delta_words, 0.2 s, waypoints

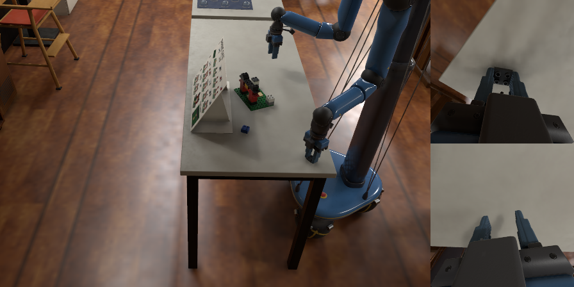R 351 1105 1941, 0 100 0, -26 0 96, 46. L 453 1189 1230, 0 100 0, -56 0 83, 31. Base. Camera 1203, 2 67 74, 100 -4 0

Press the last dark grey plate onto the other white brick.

L left 2 up 19 away 10 tipaway 0 close 31
